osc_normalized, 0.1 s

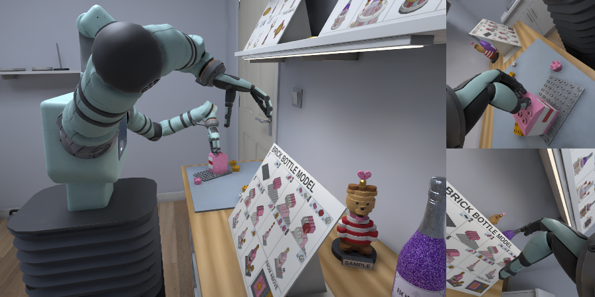R 413 -266 383, 16 -27 -95, 93 -27 23, 81, tips 13 -10 103, 18 89 104, 3 89 105. L 432 328 119, 1 1 -100, -17 98 0, 9, tips 16 -31 103, 18 -54 105, 4 -51 102. Base. Camera 228 -883 504, 19 94 -29, 98 -21 -2

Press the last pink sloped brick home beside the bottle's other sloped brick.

[0.001, 0.003, 0.000, 0.000, 0.000, 0.000, -1.00, 0.000, 0.000, 0.000, 0.000, 0.000, 0.000, 0.000, 0.000, 0.000, 0.000, 0.001, 0.016, 0.000, 0.000, 0.000, 0.55, 0.001, 0.008, 0.003, 0.000, 0.000, 0.000, 0.000, 0.000, 0.000, 0.000, 0.000, 0.000]
